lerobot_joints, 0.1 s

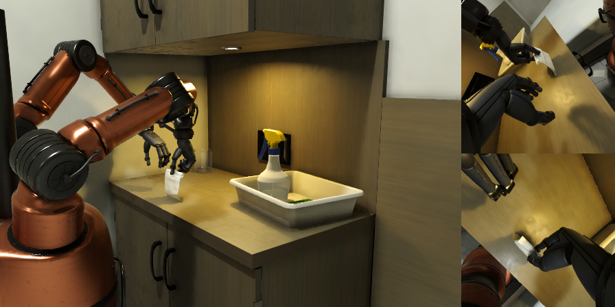R joints -13 69 41 64 -55 79 57, 474 133 86, -60 -2 -80, 80 3 -60, 0, tips 13 31 104, 14 43 104, 5 37 57, -8 35 51. L joints 1 33 -31 93 -139 -61 59, 480 283 93, 0 0 -100, -34 94 0, 45, tips 13 -10 104, 18 -68 105, 4 -68 105, -10 -68 102. Torso joints 133. Camera -165 -1016 381, 59 79 -17, 80 -60 -1
{"right_j1.pos": -13.4, "right_j2.pos": 68.7, "right_j3.pos": 40.6, "right_j4.pos": 63.9, "right_j5.pos": -55.1, "right_j6.pos": 78.5, "right_j7.pos": 56.7, "right_grip.pos": 0, "right_thumb_x.pos": 13.0, "right_thumb_y.pos": 31.2, "right_thumb_z.pos": 103.5, "right_index_x.pos": 14.2, "right_index_y.pos": 43.4, "right_index_z.pos": 104.4, "right_middle_x.pos": 5.5, "right_middle_y.pos": 36.6, "right_middle_z.pos": 57.4, "right_ring_x.pos": -8.5, "right_ring_y.pos": 34.8, "right_ring_z.pos": 51.2, "left_j1.pos": 0.8, "left_j2.pos": 33.4, "left_j3.pos": -31.3, "left_j4.pos": 92.8, "left_j5.pos": -138.5, "left_j6.pos": -61.0, "left_j7.pos": 58.8, "left_grip.pos": 55, "left_thumb_x.pos": 12.8, "left_thumb_y.pos": -10.4, "left_thumb_z.pos": 104.0, "left_index_x.pos": 18.1, "left_index_y.pos": -67.8, "left_index_z.pos": 105.1, "left_middle_x.pos": 3.5, "left_middle_y.pos": -67.7, "left_middle_z.pos": 105.1, "left_ring_x.pos": -10.4, "left_ring_y.pos": -68.1, "left_ring_z.pos": 102.2, "t1.pos": 133.1}

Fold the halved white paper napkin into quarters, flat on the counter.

{"right_j1.pos": -16.0, "right_j2.pos": 75.8, "right_j3.pos": 40.8, "right_j4.pos": 47.9, "right_j5.pos": -52.0, "right_j6.pos": 87.1, "right_j7.pos": 47.5, "right_grip.pos": 0, "right_thumb_x.pos": 13.0, "right_thumb_y.pos": 32.5, "right_thumb_z.pos": 103.2, "right_index_x.pos": 14.7, "right_index_y.pos": 42.4, "right_index_z.pos": 104.4, "right_middle_x.pos": 5.5, "right_middle_y.pos": 36.6, "right_middle_z.pos": 57.7, "right_ring_x.pos": -8.4, "right_ring_y.pos": 34.3, "right_ring_z.pos": 51.6, "left_j1.pos": 0.7, "left_j2.pos": 33.3, "left_j3.pos": -31.3, "left_j4.pos": 92.9, "left_j5.pos": -138.5, "left_j6.pos": -60.9, "left_j7.pos": 58.8, "left_grip.pos": 56, "left_thumb_x.pos": 12.6, "left_thumb_y.pos": -10.5, "left_thumb_z.pos": 103.9, "left_index_x.pos": 17.6, "left_index_y.pos": -67.8, "left_index_z.pos": 105.3, "left_middle_x.pos": 3.5, "left_middle_y.pos": -67.0, "left_middle_z.pos": 105.3, "left_ring_x.pos": -10.4, "left_ring_y.pos": -68.0, "left_ring_z.pos": 102.2, "t1.pos": 133.1}
